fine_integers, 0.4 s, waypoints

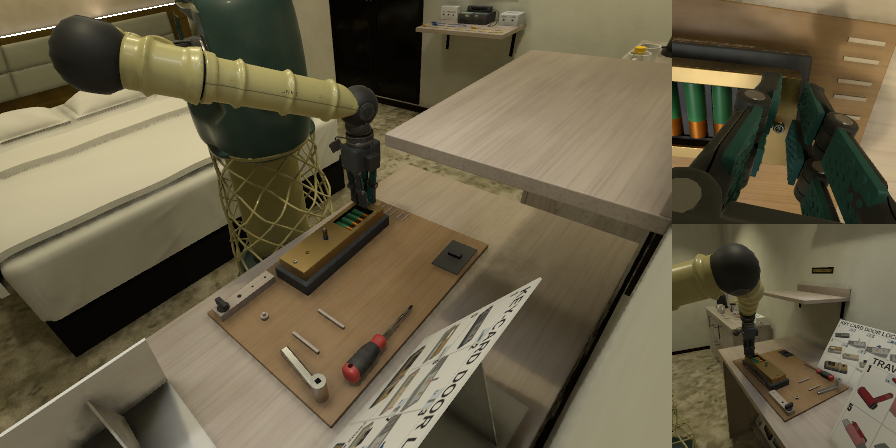R 585 95 86, 0 0 -100, -22 97 0, 16. Base. Camera 1304 -265 620, -74 29 -61, 42 90 -9
58490,9545,8598,-3517,31194,31,1595,0,0,0

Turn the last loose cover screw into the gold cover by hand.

59112,8677,8473,-14583,27813,49,1596,14,2,0
